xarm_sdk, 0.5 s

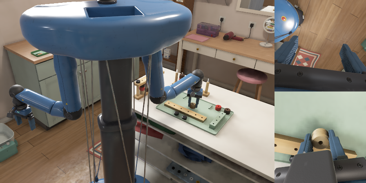R 210 -574 844, 0 0 -100, -46 -89 0, 38. L 220 472 864, 0 0 -100, 64 77 0, 94. Base. Camera -1007 152 1768, 82 -23 -52, -26 -97 2
right.set_servo_cartesian([209.5, -574.1, 843.6, 179.9, -0.2, -27.4])
right.set_gripper_position(344)
left.set_servo_cartesian([219.6, 471.5, 863.9, 180.0, 0.1, 139.9])
left.set_gripper_position(850)
base.move(0.0, 0.0, 0.0)

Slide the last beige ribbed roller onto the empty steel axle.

right.set_servo_cartesian([220.2, -580.4, 875.9, 180.4, -0.2, -22.5])
right.set_gripper_position(9)
left.set_servo_cartesian([219.5, 471.8, 863.8, 180.0, 0.2, 139.9])
base.move(-0.1, 0.1, 0.0)
